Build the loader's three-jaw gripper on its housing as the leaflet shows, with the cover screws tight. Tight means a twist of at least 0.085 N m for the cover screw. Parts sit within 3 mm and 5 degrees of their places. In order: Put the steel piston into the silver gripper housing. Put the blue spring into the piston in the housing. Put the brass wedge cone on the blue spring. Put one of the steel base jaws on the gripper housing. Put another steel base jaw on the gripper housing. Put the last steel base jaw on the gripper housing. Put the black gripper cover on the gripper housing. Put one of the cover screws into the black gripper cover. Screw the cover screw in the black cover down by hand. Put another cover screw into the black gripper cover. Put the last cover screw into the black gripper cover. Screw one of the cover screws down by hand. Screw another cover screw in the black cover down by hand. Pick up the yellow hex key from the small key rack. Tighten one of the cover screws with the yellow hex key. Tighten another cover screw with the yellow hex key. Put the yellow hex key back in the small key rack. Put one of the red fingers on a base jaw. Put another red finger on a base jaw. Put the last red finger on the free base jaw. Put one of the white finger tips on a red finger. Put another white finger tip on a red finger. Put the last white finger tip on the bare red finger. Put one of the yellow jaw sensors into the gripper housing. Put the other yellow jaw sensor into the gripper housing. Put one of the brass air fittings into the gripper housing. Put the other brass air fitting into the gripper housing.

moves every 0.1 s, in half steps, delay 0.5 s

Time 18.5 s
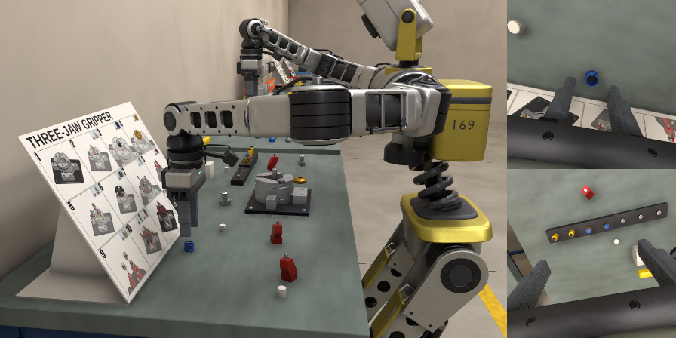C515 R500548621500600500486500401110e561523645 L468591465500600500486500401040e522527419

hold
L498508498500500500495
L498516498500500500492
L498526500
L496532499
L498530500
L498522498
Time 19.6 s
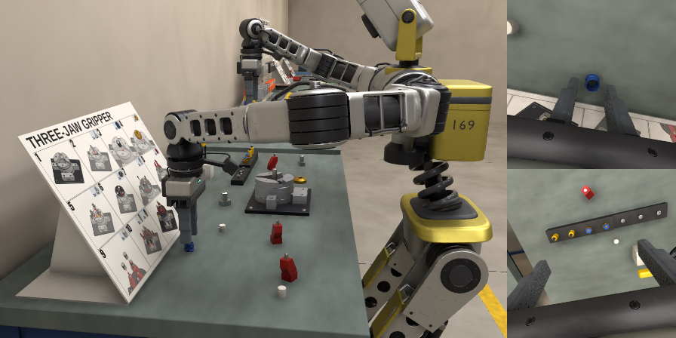C515 R500548621500600500486500401110e561523645 L468596465500600500486500401032e522529419

L500500500500500500468
hold
hold
hold
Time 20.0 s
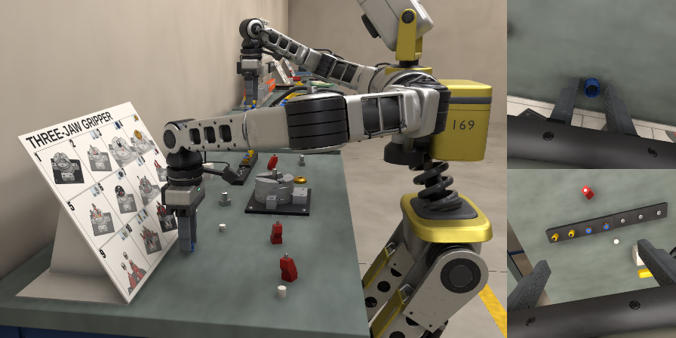C515 R500548621500600500486500401110e561523645 L467599465500600500486500401032e522530419

hold
hold
L502482502
L503462505
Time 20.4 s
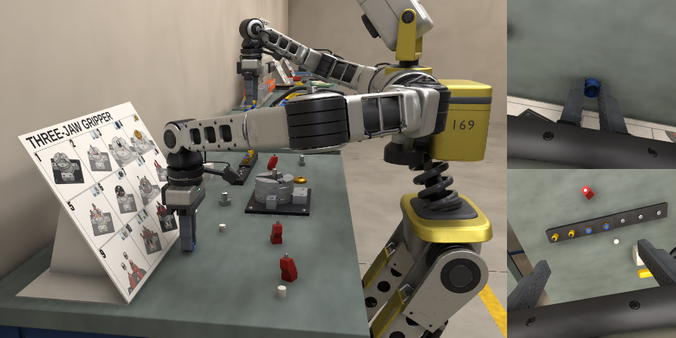C515 R500548621500600500486500401110e561523645 L467599465500600500486500401019e522530419

L506440509
L512426513
L518422524e504464503
L525428536
L534444552
L542462564
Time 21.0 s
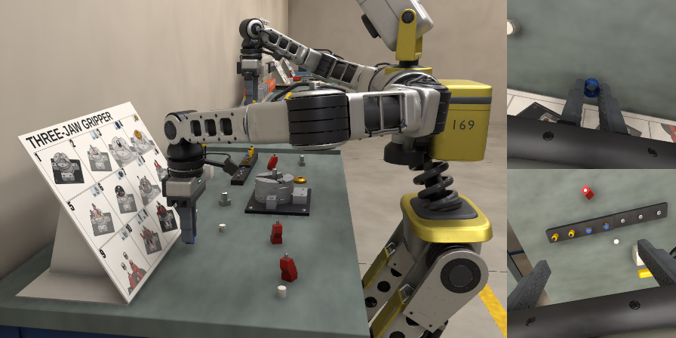C515 R500548621500600500486500401110e561523645 L468591466500600500486500401019e522528419

L547478573
L546486577
L544492576
L545494572
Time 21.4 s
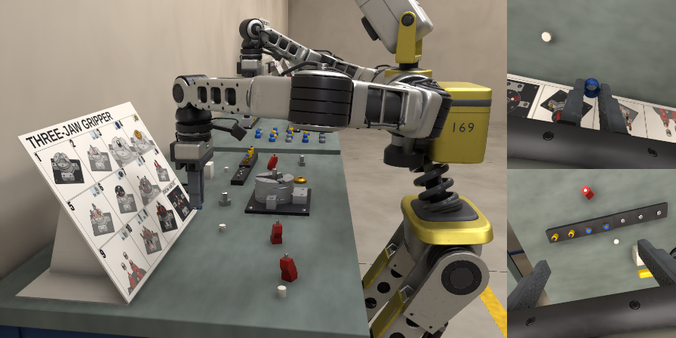C515 R500548621500600500486500401110e561524645 L474576473500600500486500401019e522521420

L545492570e478482538
L545488572e479478543
L547490573
L547492573
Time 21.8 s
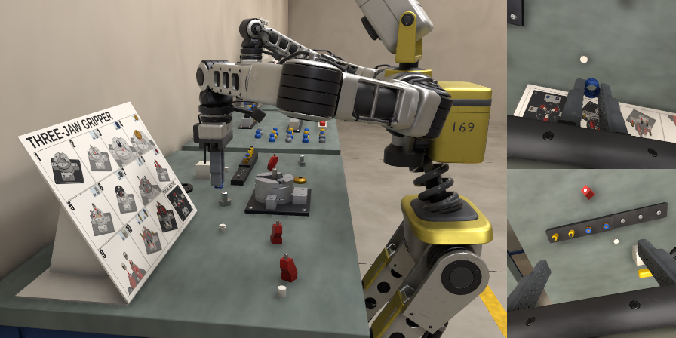C515 R500548621500600500486500401110e561524645 L482573488500600499486499401019e519519424

L545490572
L545490572
L545494572
L546498575e487484567
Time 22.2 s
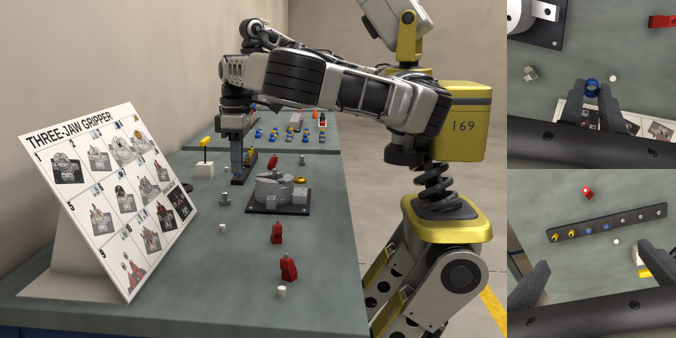C515 R500548621500600500486500401110e561523645 L492571503500600499486500401019e514515433

L545508572e490488571
L541518569e490496569
L532524553
L522524535
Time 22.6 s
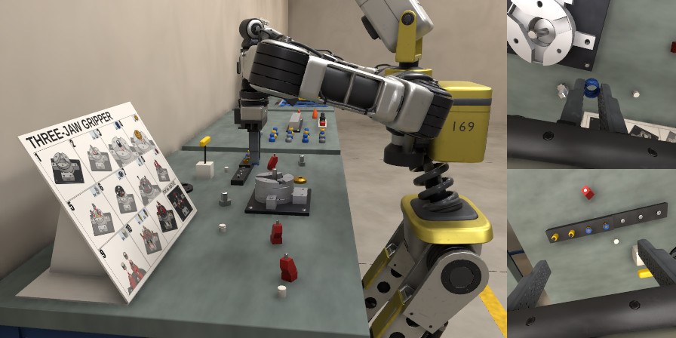C515 R500548621500600500486500401110e561523645 L502569519500600500486500401019e510513446

L511516516
hold
L500500500
hold
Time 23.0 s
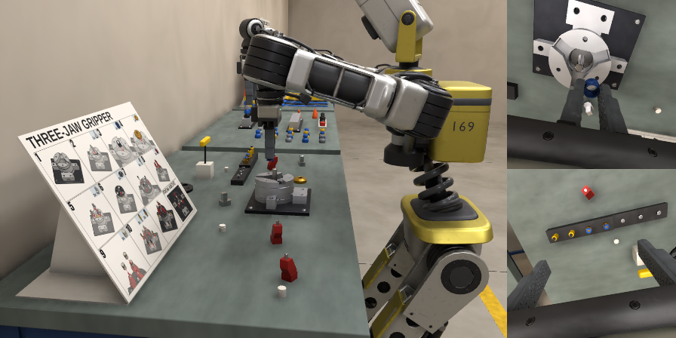C515 R500548621500600500486500401110e561523645 L512572535500600499486499401019e506511464

hold
L500504498
L498510498
L498518498
L498524500
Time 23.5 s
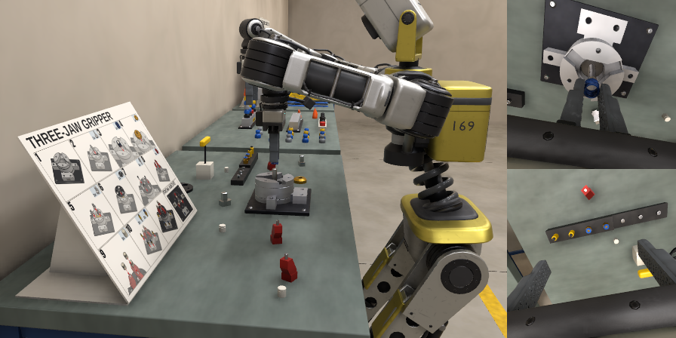C515 R500548621500600500486500401110e561523645 L513574537500600500486500401019e506512466

L500524500
L500524500
L500524500
L500524500
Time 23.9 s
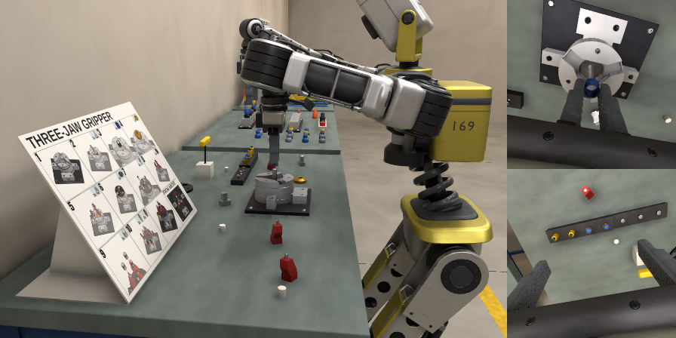C515 R500548621500600500486500401110e561523645 L513575537500600500485500401019e506512466

L500518500
L502512498
L502506500
L500502500
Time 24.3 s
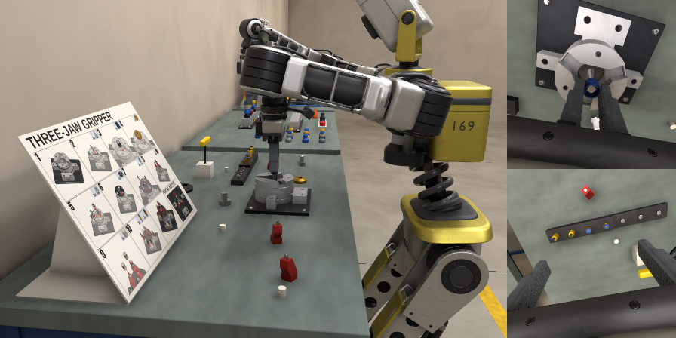C515 R500548621500600500486500401110e561523645 L513581537500600500486500401019e505515466

hold
hold
L500500500500500500515
L500500500500500500511
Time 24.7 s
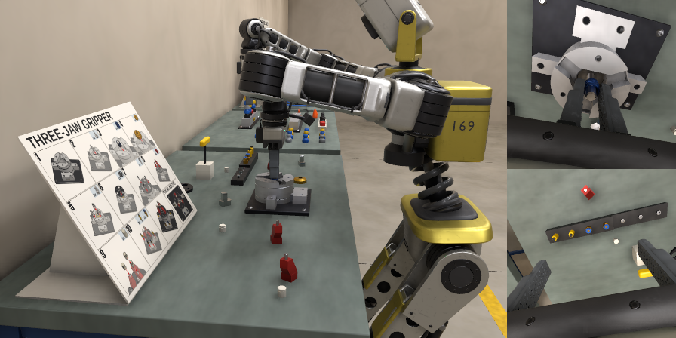C515 R500548621500600500486500401110e561523645 L513584537500600500486500401019e505517467

hold
hold
hold
hold
R509508487500500500495 L500482500
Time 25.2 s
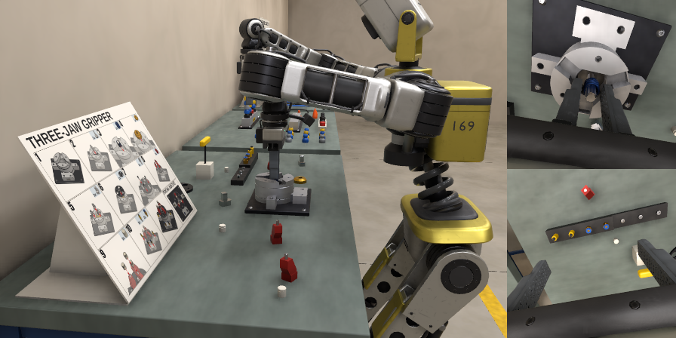C515 R500548621500600500486500401110e561523645 L513584537500600500486500401032e505517467

R520520473500500500486e519494508 L500462500500500500506
R533532456e530488512 L495442495
R544538444500500500491e528496512 L491432484500498500500
R549542438 L483446464500490500500
R549544440498500500491 L477470444500482500500
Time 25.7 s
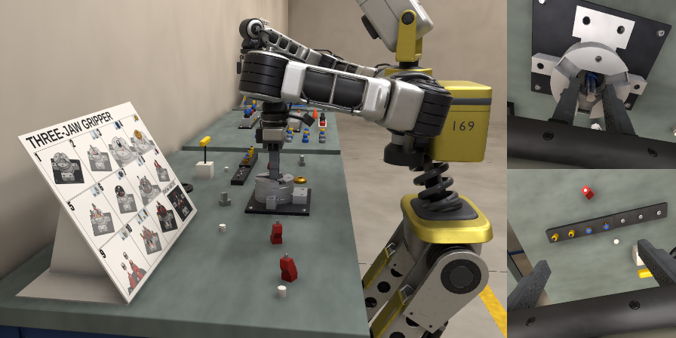C515 R500548621500600500486500401109e561523645 L513584537500600500485500401030e505517467

R547544438 L469488431500478500500
R549544438500500500491 L466496424500478500500
R549546440 L465498422500478500500e521502427
R548552444 L464498423498478500500e524500431
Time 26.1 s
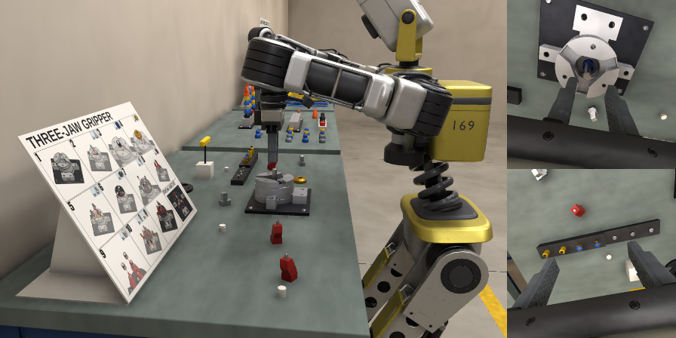C515 R509556609500600501486501401087e567523647 L511571533500600500489500401036e507511461

R547554448 L464498425498478500500
R546556452498500498494 L462498423500478500500
R544560454 L465498422500480500500
R543562458e488514498 L468498424498480500500
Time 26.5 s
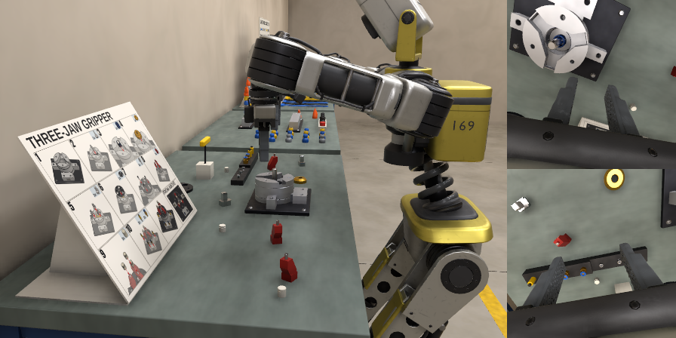C515 R520566596499600501486501401069e568526648 L504569517500600501505501400036e510511445

R535550468 L473498440498482500500
R523536478 L480498457500488502500
R511520488 L490498478500494502500
R503506495498500500503 L497500493
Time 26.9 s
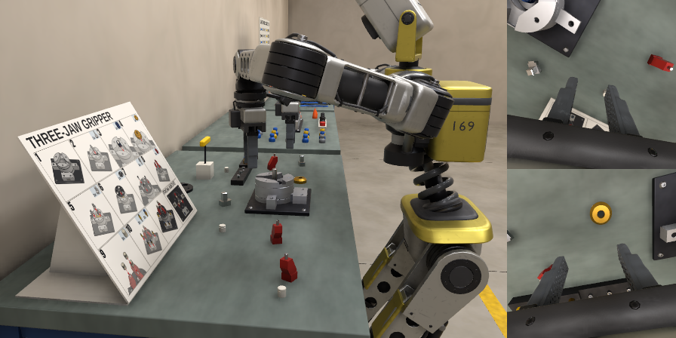C515 R530579585500600501485501401063e566529648 L496568500500600501521501402036e516513431

R500500500
R500500502500500500496
hold
hold
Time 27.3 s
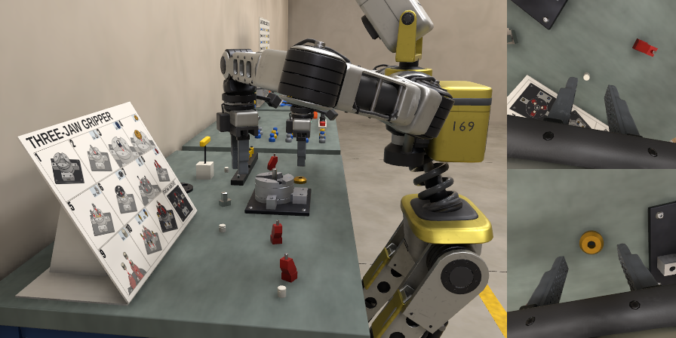C515 R536587580500600500485500401063e563532647 L492568491500600500531500405036e520515424

R498508502500500500497
R498518502500500500492
R495528503
R493536505
